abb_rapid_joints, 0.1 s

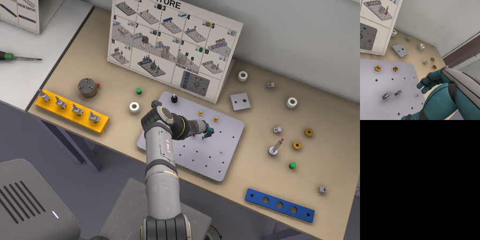R joints -41 -14 -11 135 -45 62 105, 354 53 118, -1 0 -100, 63 -78 -1, 55, tips 13 6 105, 18 73 105, 3 73 105. Torso joints 505. Base. Camera 9 -63 1126, 34 16 -93, 44 -90 1
MoveAbsJ [-41.3,-14.2,-10.5,135.1,-44.8,62.3,104.6], vmax, fine, tool0;
g_MoveTo 54.7;
Set_thumb [12.7,5.6,104.6];
Set_index [17.9,73.0,105.4];
Set_middle [3.2,72.8,105.4];
Set_torso [505.3];
Set_base [0.0,0.0,0.0];

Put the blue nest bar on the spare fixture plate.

MoveAbsJ [-36.1,-20.5,-19.6,139.2,-51.3,51.8,89.6], vmax, fine, tool0;
g_MoveTo 54.9;
Set_thumb [12.8,5.0,104.5];
Set_index [17.9,72.3,105.3];
Set_middle [3.2,72.2,105.4];
Set_base [0.1,-0.2,0.0];
